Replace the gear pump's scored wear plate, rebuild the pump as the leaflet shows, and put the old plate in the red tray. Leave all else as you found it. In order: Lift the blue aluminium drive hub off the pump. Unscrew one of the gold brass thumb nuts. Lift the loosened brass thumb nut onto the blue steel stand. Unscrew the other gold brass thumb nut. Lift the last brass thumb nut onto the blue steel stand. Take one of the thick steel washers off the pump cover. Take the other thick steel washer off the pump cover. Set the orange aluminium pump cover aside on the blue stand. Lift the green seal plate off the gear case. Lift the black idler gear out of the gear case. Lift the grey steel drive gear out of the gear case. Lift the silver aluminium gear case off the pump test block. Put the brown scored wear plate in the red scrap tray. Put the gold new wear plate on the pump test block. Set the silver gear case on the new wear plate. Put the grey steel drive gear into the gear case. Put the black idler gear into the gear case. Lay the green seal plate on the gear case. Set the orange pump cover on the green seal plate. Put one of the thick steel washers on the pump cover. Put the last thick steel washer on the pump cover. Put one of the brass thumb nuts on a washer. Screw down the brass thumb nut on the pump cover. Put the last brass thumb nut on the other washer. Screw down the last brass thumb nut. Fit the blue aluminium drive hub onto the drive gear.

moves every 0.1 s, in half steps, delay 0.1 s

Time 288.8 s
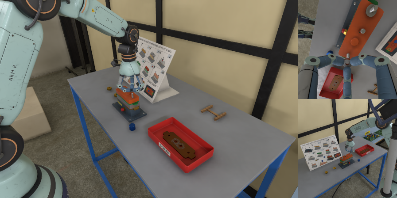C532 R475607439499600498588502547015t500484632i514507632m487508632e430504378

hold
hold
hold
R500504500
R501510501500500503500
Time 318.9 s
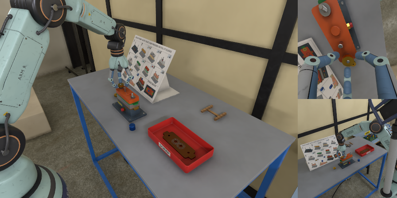C532 R460608463499600500400499509042t500471647i525515647m475515647e426510391

R500504500501380499500
R500506500501382499500
R500506500500408500500t500513500i490494500m511493500
R500502500500454500500
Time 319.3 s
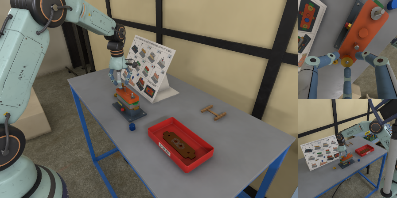C532 R460609463499600500429499429042t500471647i525515647m475515647e426510391

Rt500512500i490494500m511494500
Rt500502498i497498498m505497497
R501502499500500500500t500505496i495496496m509494494
Rt500507495i493496495m511493493
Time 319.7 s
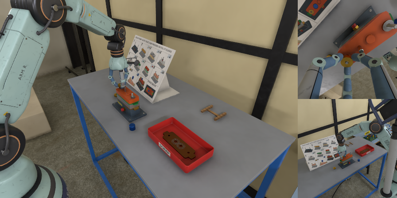C532 R460609463499600500438499422025t500480648i517510647m481511648e426510391

Ri494497496m510494494
Ri493496496m511493494
Rt500509496i492495496m513492493
Ri491495496m514491493
hold
R500498500500528500500t500509496
R500498500500574500500
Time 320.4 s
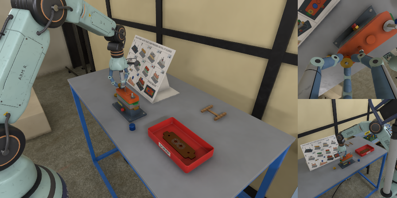C532 R460610463499600500436499423023t500480646i516509645m481511646e426510391

R501498499499608501500
R503498500499618501500t500508497i492496496m511490494
R503498500499620501500t500509496i491495495m513489493
R503498500500620500500i490494495
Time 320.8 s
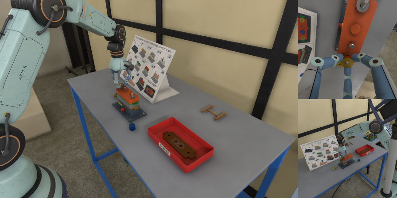C532 R459610463498600500400498491023t500481646i516510646m482512646e426511391

R503498500499620499500
R503498500497620500500m512488493
R504498501499620501500
R506498500499622501500
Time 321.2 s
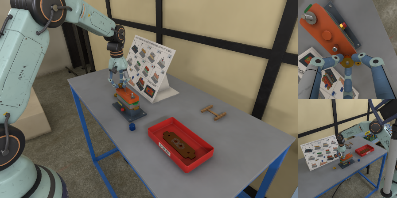C532 R459610463499600499430499572023t500481646i517510646m483512646e426511391

R504498498500620500500i488495494m511487493
R504498498500622500500
R506498497499620501500
R506498497499620501500
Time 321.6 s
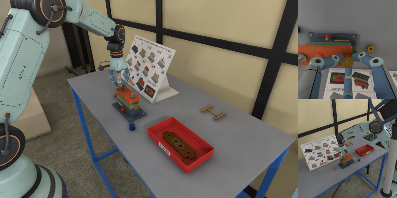C532 R459610463499600500501500600023t500481646i517510646m484512646e426510391

R506498497497622500500i487495494m509487493
R504498496497622500500
R504498496499622501500
R504498496500620500500i487496494m507488494
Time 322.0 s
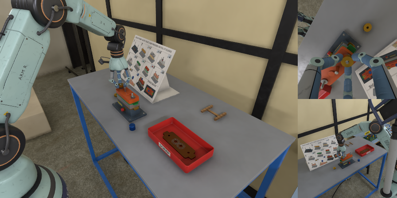C532 R459610463498600500585501552023t500480646i517509646m484511646e426511391

R504498496499622499500
R501498496497620500500
R501498496499620501500i490496496
R501498496499620501500
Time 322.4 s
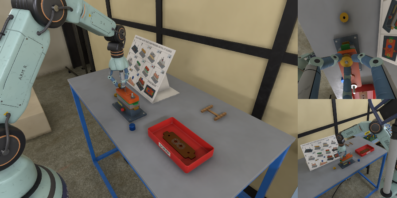C532 R460610463499600500594501466023t500479646i515510645m483509646e426511391

R501498496499622501500
R500498497497622500500
R500498497497620500500i493495496
R500498497500620500500
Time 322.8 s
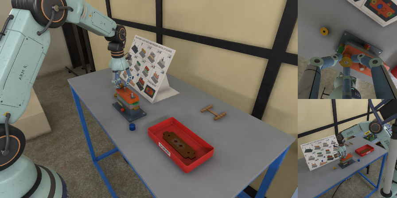C532 R460610463499600500542501409023t500479646i514510645m482509646e427511391

R500498500500594500500t500506498i497497499m505495498
R500498500499546501500t500499500i500500501m501500500
Rt500498500i502501500m499501500
Rt500496500i503502500m497501500
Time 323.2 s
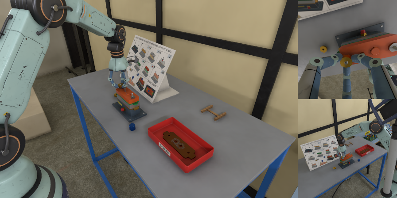C532 R460610462499600500479500402024t500478647i515510646m481510647e426510391

Rt500496500i503502499m497501499
Rt500497500
Rt500499500i503501500
Ri504501501m499501500
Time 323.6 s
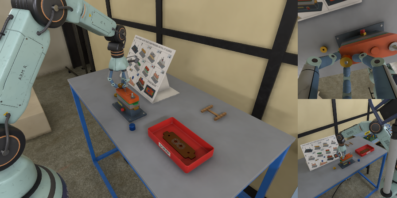C532 R460610463498600500478500402032t500474647i518512645m478511646e426511391

hold
Ri503501501
Ri503501501
hold
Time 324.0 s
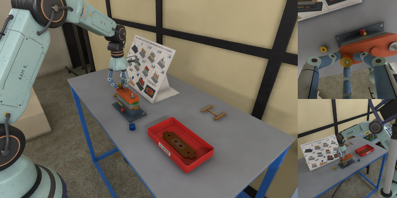C532 R460610463498600500479500402035t500474647i522513646m477512646e426511391

Ri502501501
Rt500497500i504503501m498502501
Ri505503501
Rt500498500i505503501m498502501
Ri505503501
Rm499501500
Ri502503500
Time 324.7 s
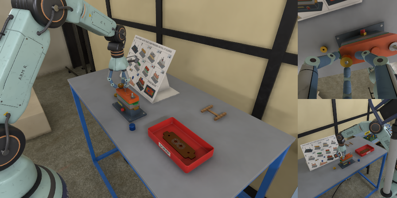C532 R460610463498600500479499402042t500471647i527514647m475514647e426511391

hold
Ri500502500
Ri499502500
R500498500501474499500
R500494500501426499500i498501500
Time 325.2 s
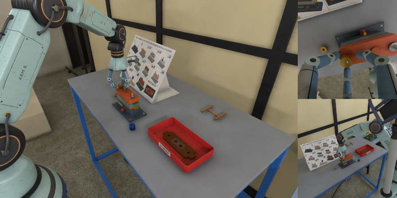C532 R460610463498600500481500402043t500471647i528516647m475514647e426511391

R500492500501394499500
R500494500501382499500i498498500
R500496500501380499500
R500498500500380500500
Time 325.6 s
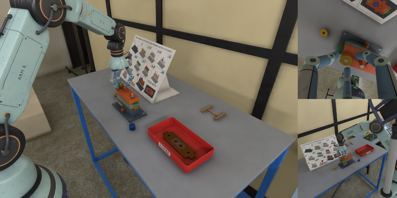C532 R460609463499600500556501417042t500471647i526516647m475514647e426510391

R500500500500380500500
R500500500501380499500
R500500500501380499500
R500500500500380500500
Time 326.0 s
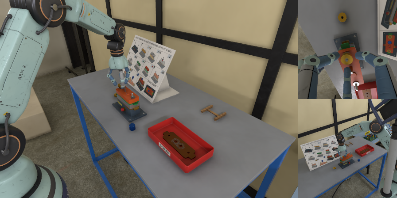C532 R460608463499600500600501502041t500471647i525515647m475512646e426510391

R503500500500380500500m500502500
R503500500501380501500m499502500
R500500500503380500500
R500500500501378499500
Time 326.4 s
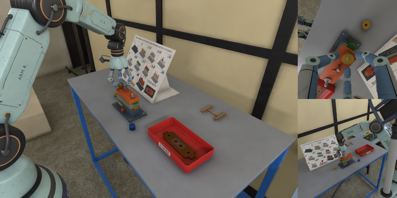C532 R460608463498600500569501572042t500471647i525515647m475515646e426510391

R500500500501380499500
R500500500500380500500
R500500500500380500500
R500500500501380499500
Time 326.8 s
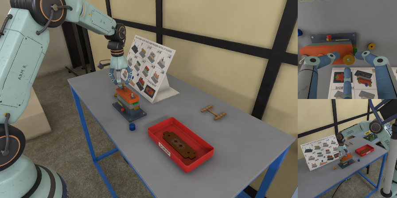C532 R460608463498600500475500597042t500471647i525515647m475515646e426510391

R500500500501382499500
R500500500501382499500
R500500500501380499500t500499500
R500500500501378499500
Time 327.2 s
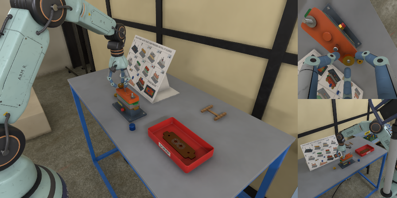C532 R460608463499600500409499542042t500471647i525515647m475515646e426510391

R500502500500380500500
R500504500500380500500
R500504500501380499500
R500506500501380499500
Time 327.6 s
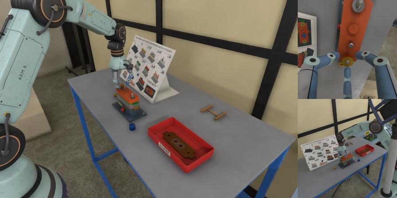C532 R460609463499600499406499465042t500471647i525515647m475515646e426510391

R500506500501408499500t500512500i490494500m510494500
R500504500500454500500
Rt500512500i490494500m510494500
Rt500500499i498498498m503498498
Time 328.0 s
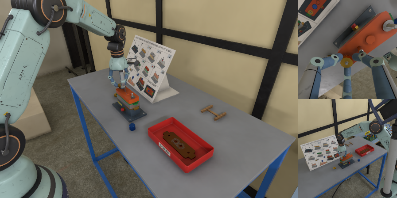C532 R460610463499600499438499422026t500480647i517510647m480512648e426511391

Rt500503497i496497496m507496495
Rt500508495i491495494m512493493
Rt500508496i493496496
Rt500505497i496498498m509495496
Rt500505498
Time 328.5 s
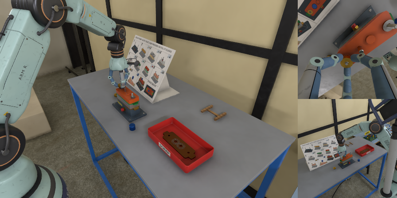C532 R460610463499600499437499422024t500480646i515509645m481511646e426511391

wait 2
R500498500500548500500
R500500500500598500500
R500500500500618500500i494499498m509493496
R501498499499620501500t500506497i492498497m509491495
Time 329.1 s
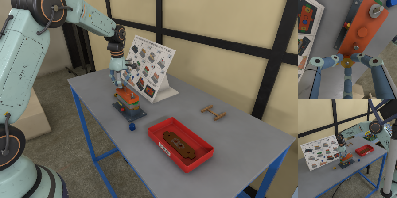C532 R460610463499600500405499469023t500481646i516508645m482513646e426511391

R503500500499620501500t500507497i491497496m510489494
R503500500499620501500i490497496m511489494
R503498500500622500500m511488493
R504500501500622500500
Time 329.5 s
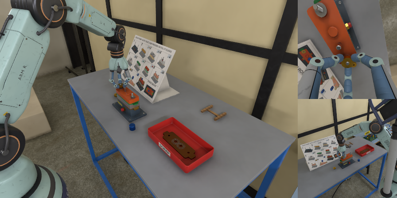C532 R459610462498600500411499545023t500482645i516509645m482513646e426511391

R504500501499620501500i489496495
R504498501499618501500i488497495
R506498500497620500500
R506500500497620500500
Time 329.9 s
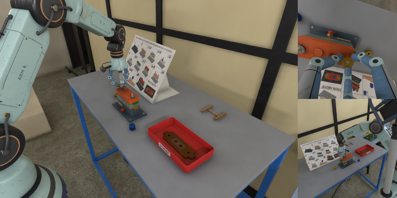C532 R459610463498600500490500600023t500482645i517509646m483512645e426511391

R507500498500620500500
R507498498500620500500i487498495m509489495
R506498497499620501500
R506500497497622500500
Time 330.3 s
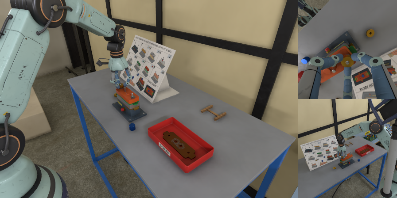C532 R459610463498600500571501570023t500481646i517508646m483511646e426511391

R507500496497622500500
R506498494499620501500t500508496i486500495m508491495
R506500494499620501500
R503500494497620500500
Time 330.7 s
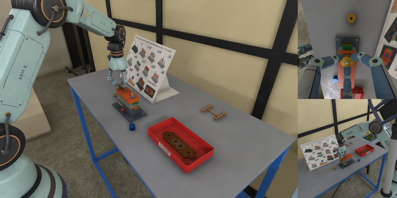C532 R459610463498600500599502487023t500479646i517508645m482510646e427511391

R503498494497620500500
R503498494497618500500t500510496i488501496
R501498493497618500500
R500498494500620500500
